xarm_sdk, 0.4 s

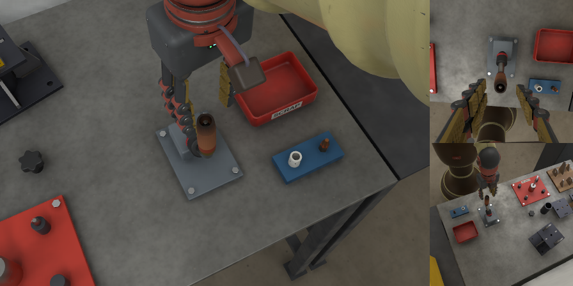R 658 183 220, 0 0 -100, 43 -90 0, 50. Camera 366 206 714, 43 -5 -90, -14 -99 -1
arm.set_servo_cartesian([658.4, 183.0, 220.3, -179.8, -0.3, 25.3])
arm.set_gripper_position(324)

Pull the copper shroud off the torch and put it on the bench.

arm.set_servo_cartesian([656.5, 183.7, 178.1, -179.8, -0.3, 25.3])
